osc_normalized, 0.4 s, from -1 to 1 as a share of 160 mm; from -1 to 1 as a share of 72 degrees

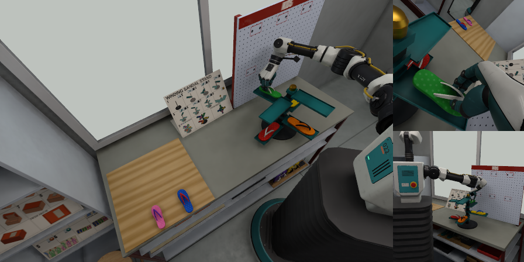R 337 -590 250, -3 5 -100, 54 84 2, 11, tips 14 30 124, 24 59 125, 6 54 125, -10 43 56, -22 42 51. Base. Camera 418 333 1025, 25 -56 -79, -96 -26 -12

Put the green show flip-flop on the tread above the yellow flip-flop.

[-0.009, -0.002, -0.073, 0.000, 0.000, 0.000, 1.00, 0.000, 0.000, 0.000, 0.000, 0.000, 0.000, 0.000, 0.000, 0.000, 0.000, 0.000, 0.000, 0.000, 0.000, 0.000, 0.000, 0.000, 0.000]
